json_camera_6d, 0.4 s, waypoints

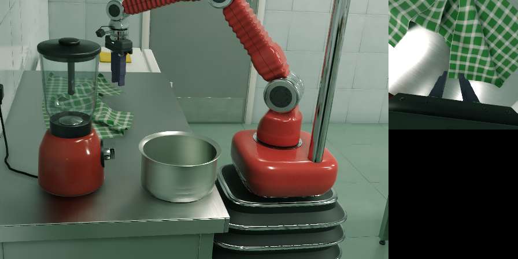R -292 -187 2089, -7 93 37, -60 -34 73, 38. Camera 693, 7 -92 -38
{"arm": {"position": [-0.292, -0.187, 2.089], "rotation": [-0.799, 0.175, -0.575, -0.598, -0.335, 0.728], "gripper": 0.038}}

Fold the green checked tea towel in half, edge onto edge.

{"arm": {"position": [-0.292, -0.153, 2.103], "rotation": [-0.781, 0.187, -0.596, -0.620, -0.347, 0.704], "gripper": 0.038}}
